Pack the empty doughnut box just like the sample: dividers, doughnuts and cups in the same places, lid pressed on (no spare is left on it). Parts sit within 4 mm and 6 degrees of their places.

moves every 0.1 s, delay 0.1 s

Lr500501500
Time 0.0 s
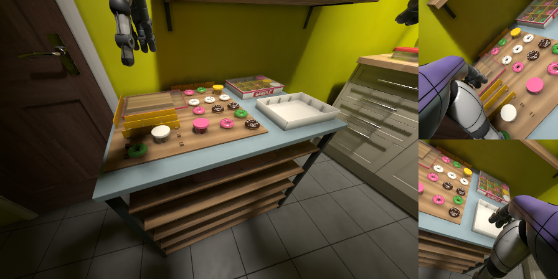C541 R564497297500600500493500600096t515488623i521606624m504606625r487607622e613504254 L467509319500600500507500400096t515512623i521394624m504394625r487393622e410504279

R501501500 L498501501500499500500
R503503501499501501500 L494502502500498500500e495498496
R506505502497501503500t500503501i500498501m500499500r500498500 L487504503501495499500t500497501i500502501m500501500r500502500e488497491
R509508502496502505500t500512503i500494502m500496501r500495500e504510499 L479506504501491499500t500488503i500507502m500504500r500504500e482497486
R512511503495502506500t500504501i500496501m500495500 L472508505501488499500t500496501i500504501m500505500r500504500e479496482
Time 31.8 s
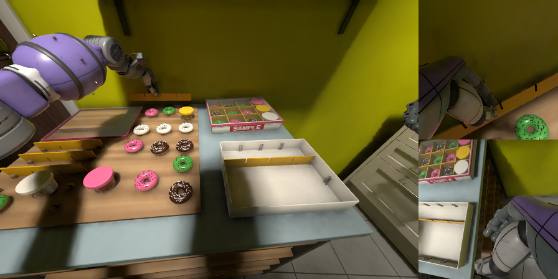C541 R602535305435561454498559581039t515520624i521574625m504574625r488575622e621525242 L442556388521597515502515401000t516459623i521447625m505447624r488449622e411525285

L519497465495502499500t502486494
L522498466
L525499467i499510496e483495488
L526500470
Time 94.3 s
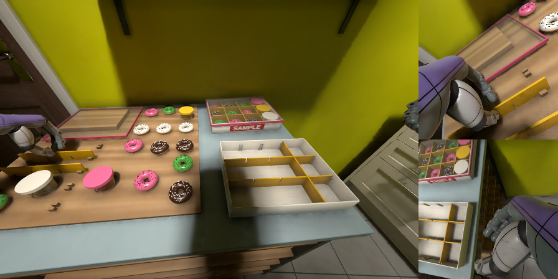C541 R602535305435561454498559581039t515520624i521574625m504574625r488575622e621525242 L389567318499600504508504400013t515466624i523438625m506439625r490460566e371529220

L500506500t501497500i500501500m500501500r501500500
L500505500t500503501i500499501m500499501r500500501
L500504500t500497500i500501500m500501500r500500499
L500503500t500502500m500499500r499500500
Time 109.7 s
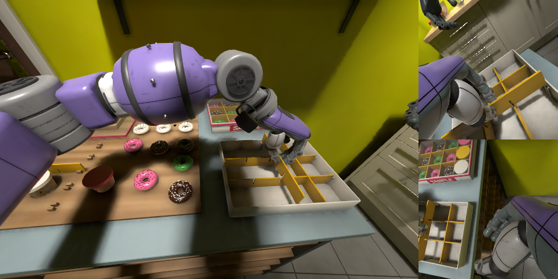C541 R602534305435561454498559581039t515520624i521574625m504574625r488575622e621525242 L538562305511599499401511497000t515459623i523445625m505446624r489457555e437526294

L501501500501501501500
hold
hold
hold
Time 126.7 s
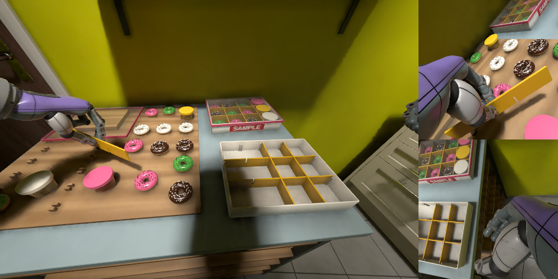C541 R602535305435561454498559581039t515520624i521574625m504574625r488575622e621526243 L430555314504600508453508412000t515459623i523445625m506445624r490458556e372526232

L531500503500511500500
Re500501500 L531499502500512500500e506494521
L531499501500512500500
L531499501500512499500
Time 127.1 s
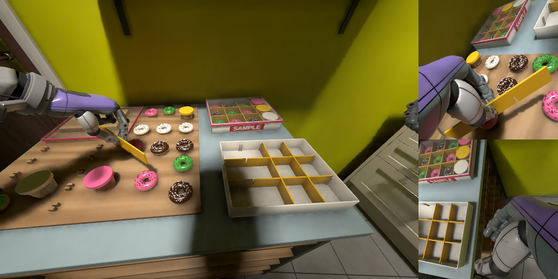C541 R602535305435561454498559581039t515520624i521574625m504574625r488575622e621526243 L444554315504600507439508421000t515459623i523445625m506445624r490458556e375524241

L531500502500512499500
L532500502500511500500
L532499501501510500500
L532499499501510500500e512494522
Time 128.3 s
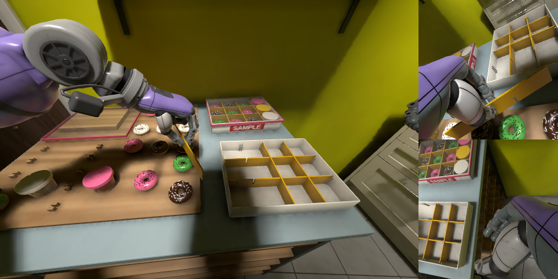C541 R602534305435561454498559581039t515520624i521574625m504574625r488575622e621526243 L484554312507600504410509458000t515458623i523445625m506446624r490458556e392520269

L531500493500510500500
L530500494500510500500
L531500495500510500500e522497518
L530500495500510499500
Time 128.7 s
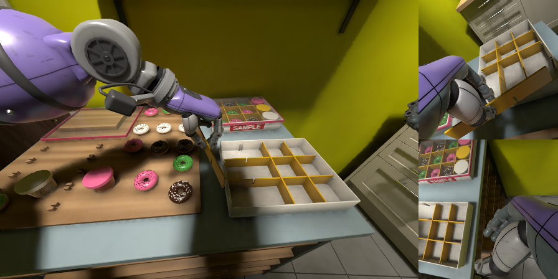C541 R602534305435561454498559581039t515520624i521574625m504574625r488575622e621526243 L498554309508600503404508472000t515458623i523445625m506446624r490458556e402520278

L531500494500511499500
L531501495500511500500
L530502496500510500500
L527504496499508500500e524501513
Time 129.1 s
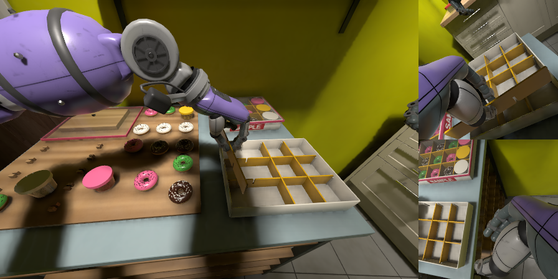C541 R602534305435561454498559581039t515520624i521574625m504574625r488575622e621526243 L511554307508600501401508487000t515458623i523445625m506446624r490458556e413521285

L524506497499506499500
L519508499498503499500
L515509500498502499500
L510507500498501500500
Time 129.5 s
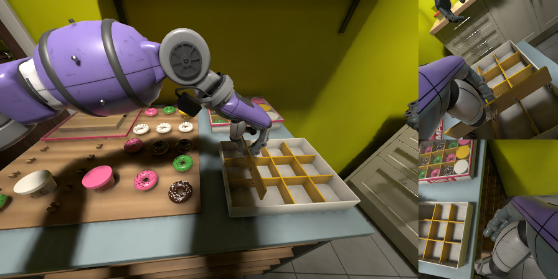C541 R602534305435561454498559581039t515520624i521574625m504574625r488575622e621526243 L519557306509600498401509493000t515458623i523445625m506446624r490458556e420522289

L506504500499501500500
L503502500
hold
L500500500
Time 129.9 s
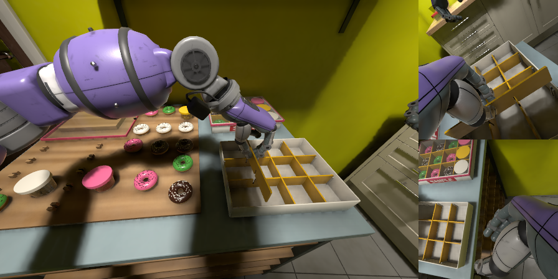C541 R602534305435561454498559581039t515520624i521574625m504574625r488575622e621526243 L521559306509600497401509494000t515458623i523445625m506446624r490458556e422523290

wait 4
L501501500500501499500
L501503500
L501503500
L501503500500501499500
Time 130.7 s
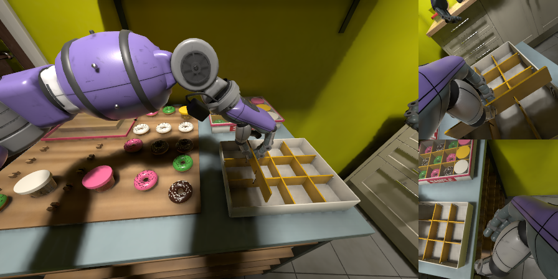C541 R602534305435561454498559581039t515520624i521574625m504574625r488575622e621526243 L521559306510599497401510495000t515458623i523445625m506446624r490458556e422524290

L501503499
L500503500
L500502500
L500502500
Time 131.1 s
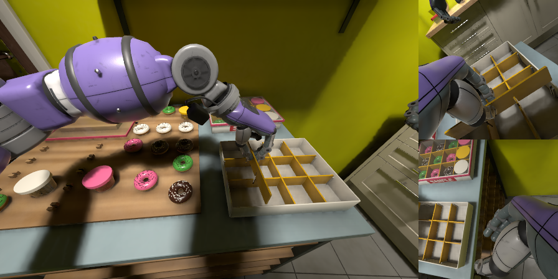C541 R602534305435561454498559581039t515520624i521574625m504574625r488575622e621526243 L522560306511599497401511496000t515458623i523445625m506446624r490458556e422525290

L500502500
L500502500
hold
hold
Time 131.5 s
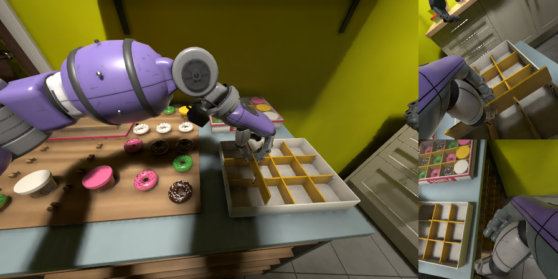C541 R602534305435561454498559581039t515520624i521574625m504574625r488575622e621526243 L522561306511599497401511496000t515458623i523445625m506446624r490458556e422526290

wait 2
L500500501
hold
L501500501
L501501501
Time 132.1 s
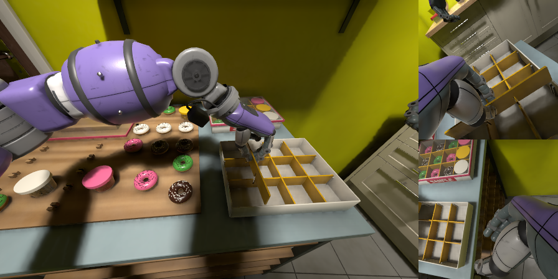C541 R602534305435561454498559581039t515520624i521574625m504574625r488575622e621526243 L522561306511599497401511496000t515458623i523445625m506446624r490458556e422526290

L500502501501499500500
hold
L500502500501500500500
L500502499502500501500
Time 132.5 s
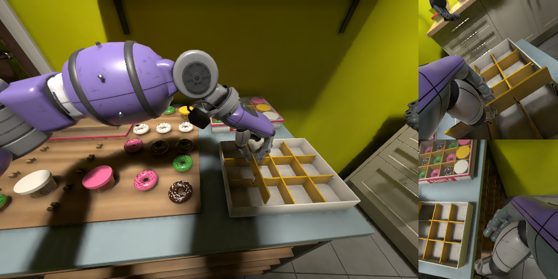C541 R602534305435561454498559581039t515520624i521574625m504574625r488575622e621526243 L522562307511599498401511495000t515458623i523445625m506445624r490458556e422526290

L500502499
L500501500501500500500
L501501500
L500501500501500500500
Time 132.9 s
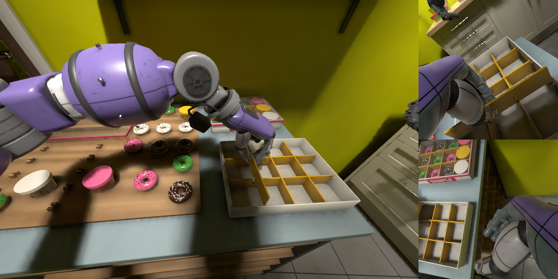C541 R602534305435561454498559581039t515520624i521574625m504574625r488575622e621526243 L522563307510599500401510496000t515458623i523445625m506446624r490458556e422526290

hold
L500500500
L500500500t502488496r500499499
hold
hold
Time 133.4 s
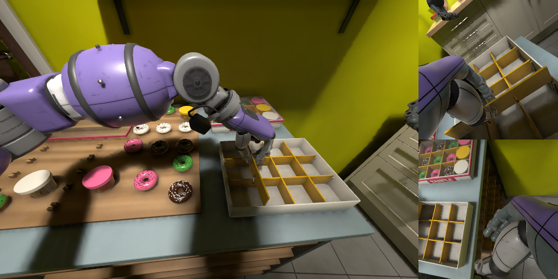C541 R602534305435561454498559581039t515520624i521574625m504574625r488575622e621526243 L522563307510600501401510496000t516459623i523445625m506446624r490457556e422526290

hold
L500501500
L500502500e499497500
Re500498499 L500502500
L500502500
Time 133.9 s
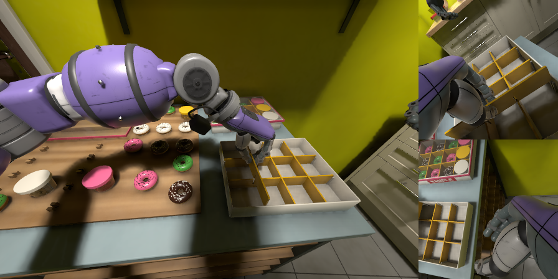C541 R602534304435561454498559581039t515520624i521574625m504574625r488575622e621525243 L522563306510599501401510496000t516459623i523445625m506446624r490457555e422524289

L500502500
L500504500
L501503500
L501503499
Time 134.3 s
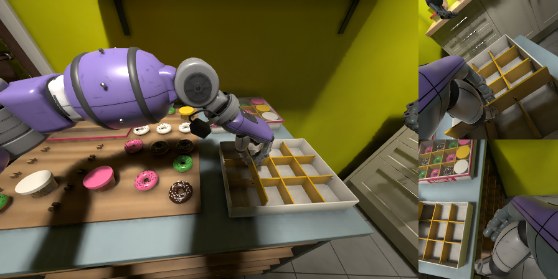C541 R602535305435561454498559581039t515520624i521574625m504574625r488575622e621526243 L522565307510600501401510496000t516459623i523445625m506445625r490457555e422525290

L500503499
hold
hold
hold
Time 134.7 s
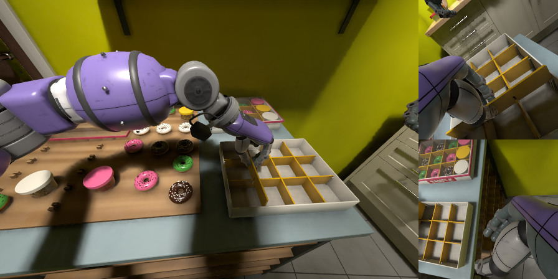C541 R602535305435561454498559581039t515520624i521574625m504574625r488575622e621526243 L522566307510599501401510496000t516459623i523445625m506445625r490457555e422526290

L500501500501500500500
hold
L499502500502500499500
L499503499
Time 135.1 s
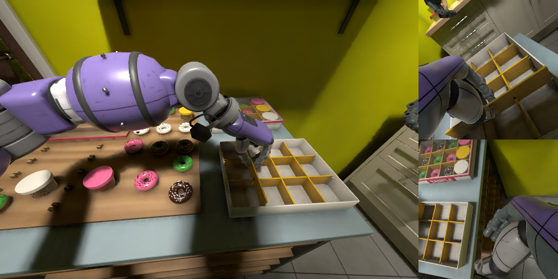C541 R602535305435561454498559581039t515520624i521574625m504574625r488575622e621526243 L522566307510599502401510496000t516459623i523445625m506445625r490457555e421526289

L499504500
L500504500501500500500
L500504500
L500504500
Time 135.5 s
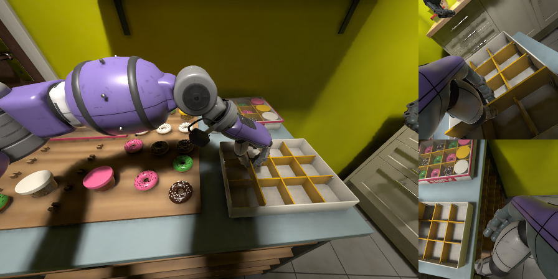C541 R602535305435561454498559581039t515520624i521574625m504574625r488575622e621526243 L522568306511599504401511496000t516459623i523445625m506445625r490457555e421527289

L500504500
L500503500t501488495i499506498m499507496
L499503500
L499504501
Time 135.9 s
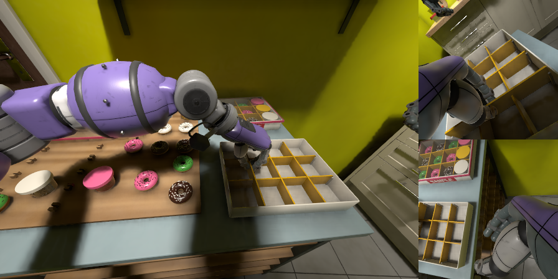C541 R602535305435561454498559581039t515520624i521574625m504574625r488575622e621526243 L522569306511599504401511496000t516458623i523445625m506446624r490457555e420528289

L500504501
L500504500
L500504500
L500504500
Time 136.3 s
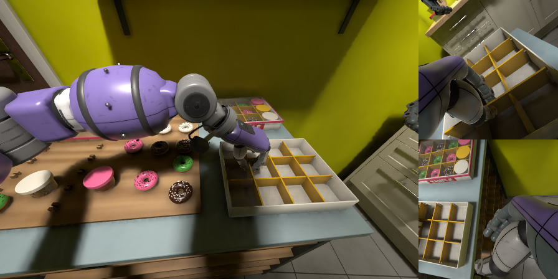C541 R602535305435561454498559581039t515520624i521574625m504574625r488575622e621526243 L522571307511599504401511496000t515458623i523445625m505445624r490457555e420529289

L500504500
hold
L500500500
hold
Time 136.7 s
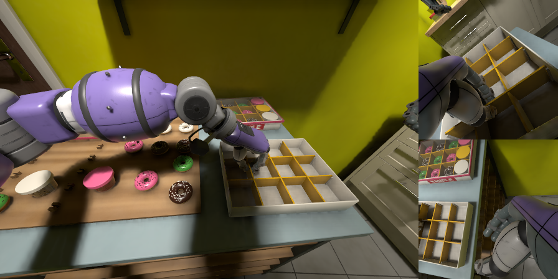C541 R602535305435561454498559581039t515520624i521574625m504574625r488575622e621526243 L522572307511599504401511496000t515458623i523445625m505445624r490457555e420529289

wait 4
Lt500490496i500505498m500506497
Lt500496499i500502499m500502499
Lt500501500i500499500m500499500
Lt500501500i499499500m500499500
Lt500502500i499498500m500498500
Lt500502500i500498500m500498500
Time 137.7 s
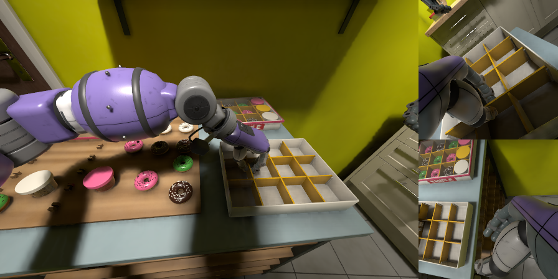C541 R602535305435561454498559581039t515520624i521574625m504574625r488575622e621526243 L522572307511599504401511496002t515461623i523444625m505444625r490457555e420529289

Lt500504500i500496500m500496500
Lt500504500i500496500r500501503
Lt500505500i501497500m500497500r500501505
Lt500504501i501498501m501498501r500501505
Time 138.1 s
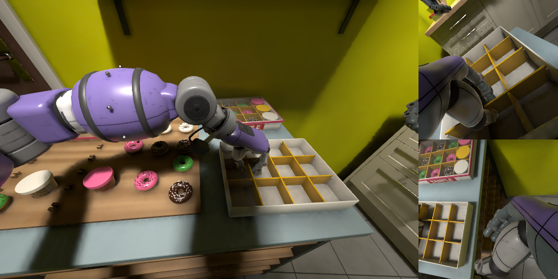C541 R602535305435561454498559581039t515520624i521574625m504574625r488575622e621526243 L522572307511599504401511496011t515465623i523439625m505440625r490458558e420529289

Lt500503501m501498501r500501505
Lt500502501i500499500r500501505
Lr500501504
Lr500501503
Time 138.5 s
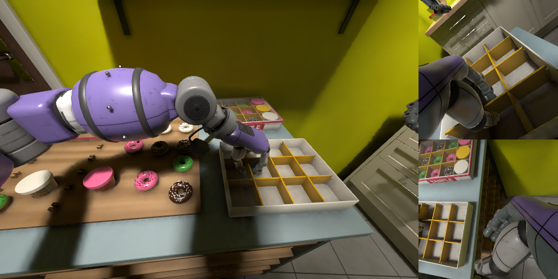C541 R602535305435561454498559581039t515520624i521574625m504574625r488575622e621526243 L522572307511599504401511496016t515468624i524438625m506438625r490459564e420529289

hold
hold
L500497500
L499493500
L499487500
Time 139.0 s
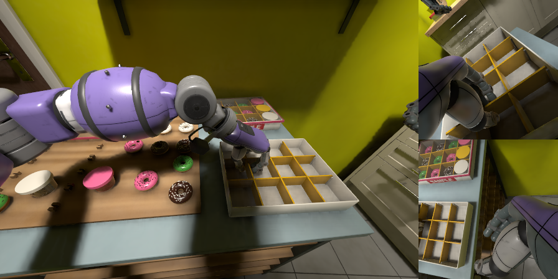C541 R602535305435561454498559581039t515520624i521574625m504574625r488575622e621526243 L522570307511599504401511496016t515469624i524438625m506438625r490460566e420528289

L499481500t500501500i500499500m500499500
L496476501
L492476501t500502500i500498500m500498500
L484482502499500502500t500505500i500496500m500495500
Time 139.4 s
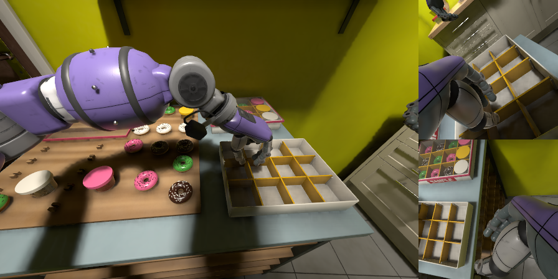C541 R602535305435561454498559581039t515520624i521574625m504574625r488575622e621526243 L520561307511599504401511496018t515470625i524437625m506437625r490460566e419525289

L477490503498500503500t500502500i500498500m500498500
L474496505499499503500t500506500i500494500m500494500e482496491
L473498506499499502500t501501500i500498500m500499500
L472499505499499503500t501506500i500494500m500494500
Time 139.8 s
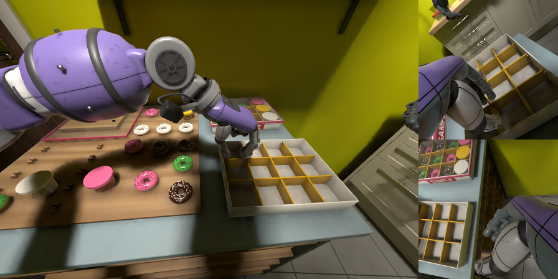C541 R601535305435561454498559581039t515520624i521574625m504574625r488575622e621526243 L509559309507600503400507495028t515475625i524431625m506431625r490460566e412524285

L472500505498499503500t500502500i500499500m500499500
L472499504499499503500t500507500i500494500m500494500
L471499504499499503500t500502500i500499500m500499500e483498489
L472499504499499503500t500506500i500494500m500494500
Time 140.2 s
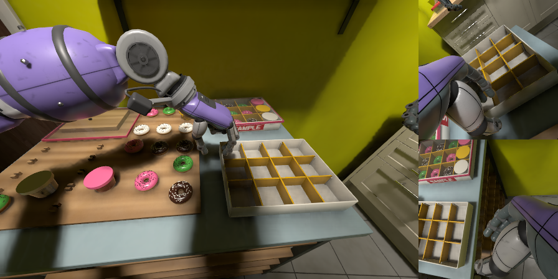C541 R602535305435561454498559581039t515520624i521574625m504574625r488575622e621526242 L497558310503600501400503493038t515480625i524427625m506427626r490460566e405524281

L472500505499499503500t500501500i500499500m500499500
L472504504t500506500i500494500m500494500
L474509503499500501500t500501500i500499500m500499500
L477513503499500501500t500506500i500494500m500494500
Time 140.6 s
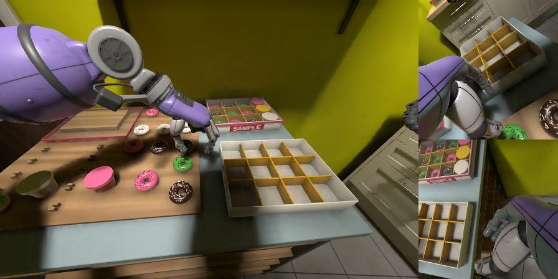C541 R602535305435561454498559581039t515520624i521574625m504574625r488575622e621526243 L485560312501600500400501492047t515484625i524422625m506422626r490460566e398526276

L482514502t500501500i500499500m500499500
L487512501t500506500i500494500m500494500e492503493
L493507501t500510500i500490500m500490500
L496503501t500510500i500490500m500490500
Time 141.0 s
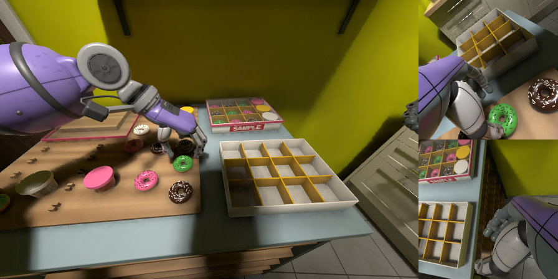C541 R602535305435561454498559581039t515520624i521574625m504574625r488575622e621526243 L479564313500600500400500492059t515490625i524416625m506416626r490460566e395527273

hold
hold
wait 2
L500501500
L500502499
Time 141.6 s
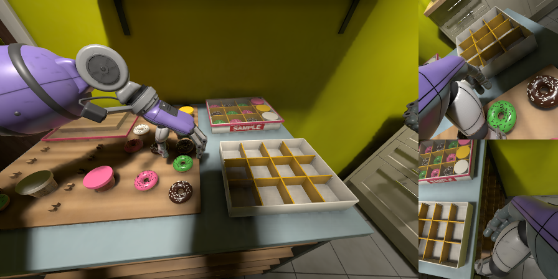C541 R602535305435561454498559581039t515520624i521574625m504574625r488575622e621526243 L479565313500600500400500492072t515496625i524410625m506410626r490460566e395527273

L500504499i500501500
L499505499t500499500m500501500
L499505500t500496500i500502500m500502499
L499505500t500499500i500501500m500501500
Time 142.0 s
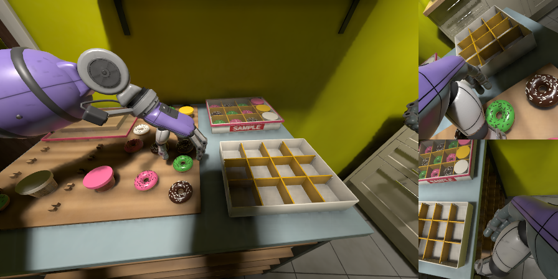C541 R602535305435561454498559581039t515520624i521574625m504574625r488575622e621526243 L479567312500600500400500492071t515496625i524411625m506410626r490460566e394528272

L500505500t500497500i500503500m500502500
L500505500t500501500i501500500m500500501
L500506500i500499500m499500500
L499506500i500499500m500499500
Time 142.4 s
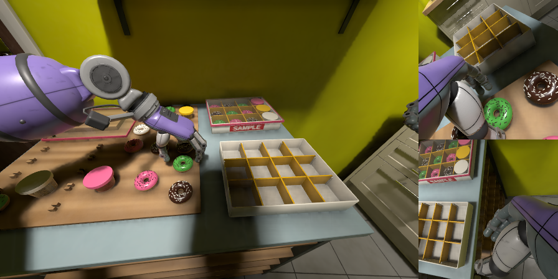C541 R602535305435561454498559581039t515520624i521574625m504574625r488575622e621526243 L479569312500600500400500492067t515494625i524412625m506412626r490460566e394530272

L499506500
L500505500
L500505500
L500505500
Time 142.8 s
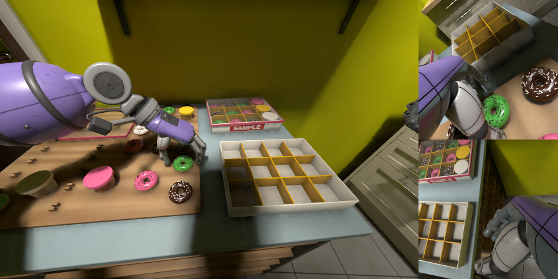C541 R602535305435561454498559581039t515520624i521574625m504574625r488575622e621526243 L478571312500600500400500492069t515495625i524412625m506411626r490460566e394531272

L500505500
L500505500
L500504499
L499503499
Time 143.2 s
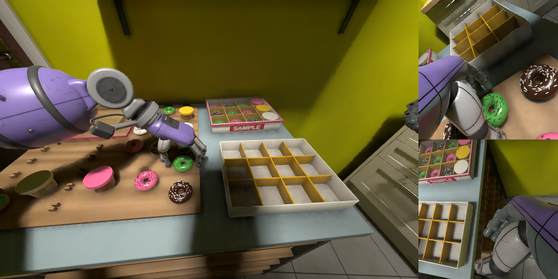C541 R602535305435561454498559581039t515520624i521574625m504574625r488575622e621526243 L478573312500600500400500492069t515495625i524412625m506411626r490460566e394532272

hold
L500501500
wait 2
Lt500499500i500502500m500502500
Lt500493500i500505500m500508500
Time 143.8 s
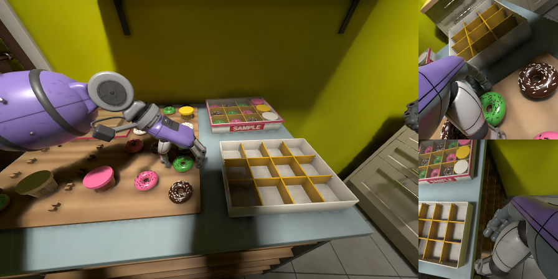C541 R602535305435561454498559581039t515520624i521574625m504574625r488575622e621526243 L478574312500600500400500492068t515495625i524412625m506411626r490460566e394532272

Lt500490500i500505500m500510500
Lt500496500i500505500m500505500
Lt500497500i500505500m500504500
Lt501500500i500501500m500502500
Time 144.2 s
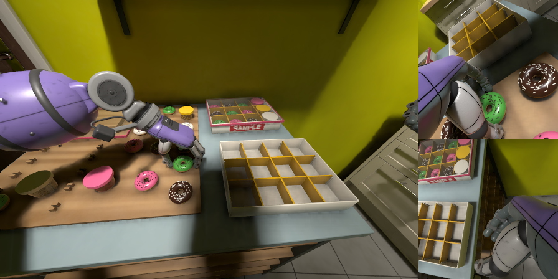C541 R602535305435561454498559581039t515520624i521574625m504574625r488575622e621526243 L478574312500600500400500492054t515488625i524419625m506420626r490460566e394532272

Lt501495499i500502500m500504499r500500499
Lt500493499m500504499r500500497
Lt500492499i500503500m500505499
Li500503500m500506499r500500497
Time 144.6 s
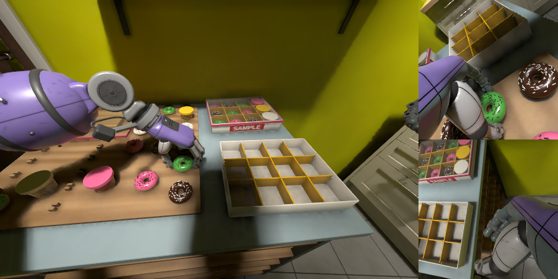C541 R602535305435561454498559581039t515520624i521574625m504574625r488575622e621526243 L478574312500600500400500492050t515486624i524420625m506421625r490460563e394532272

Lr500500497
hold
Lt499493500m500506499r500500497
hold
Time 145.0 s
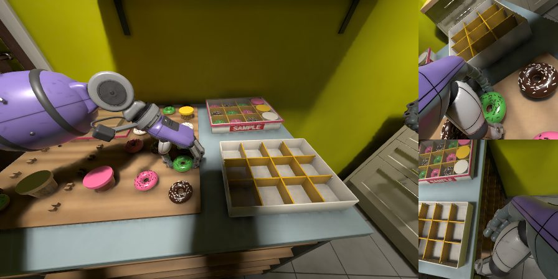C541 R602535305435561454498559581039t515520624i521574625m504574625r488575622e621526243 L478574312500600500400500492050t515486624i524421625m506421625r490460560e394532272

hold
L500497500t500494499m500505499r500499499
L500494500
L500488500t500495500i499500500m500504500r500499500
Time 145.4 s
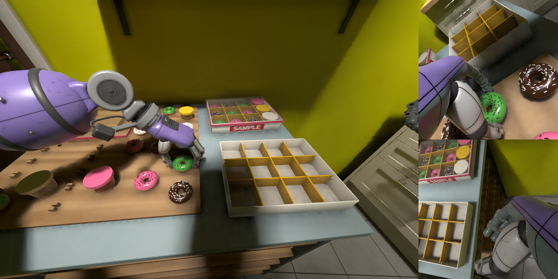C541 R602535305435561454498559581039t515520624i521574625m504574625r488575622e621526243 L478573312500600500400500492050t515486624i524422625m506421625r490459558e394531272

L501483500
L505479499t500495500m500504499r500500501e504487503
L510478498i500501500
L519483498r500500501
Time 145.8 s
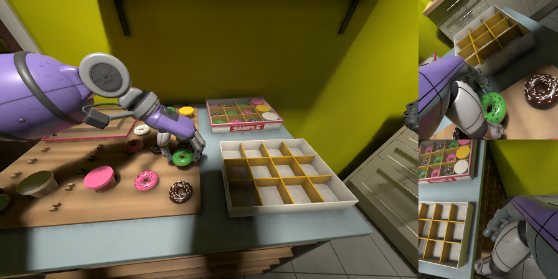C541 R601535305435561454498559581039t515520624i521574625m504574625r488575622e621526242 L480565312500600500400500492050t515486625i523421625m506421626r490459559e395528273

L526492497
L530496497
L530498497
L531499497e521493515
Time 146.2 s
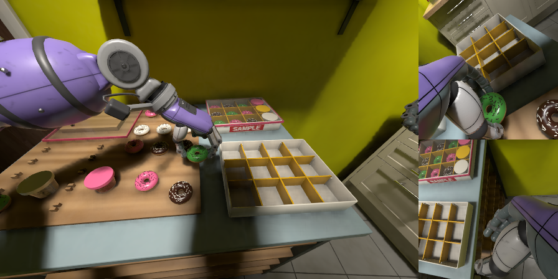C541 R601535305435561454498559581039t515520624i521574625m504574625r488575622e621526242 L492563311500600499400500492050t515486625i523421625m506421625r490458560e403526280

L531499497
L531499496
L529499496501501500500
L531499496
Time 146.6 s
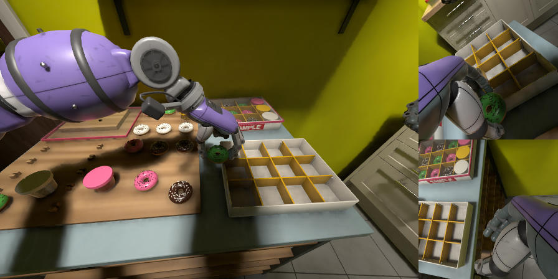C541 R602535305435561454498559581039t515520624i521574625m504574625r488575622e621526243 L505562309499600500400499493050t515486625i523421625m506421625r490458560e412523285

L532499496e525494511
L532499496
L532498496
L531500496
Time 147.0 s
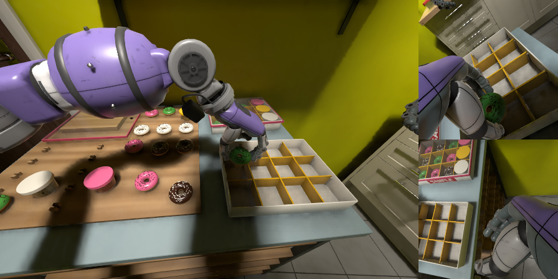C541 R601535305435561454498559581039t515520624i521574625m504574625r488575622e621526243 L519562308499600500400499493050t515486625i523421625m506421625r490458560e424521290

L529501496e525495507
L523504496
L518507497
L511507498
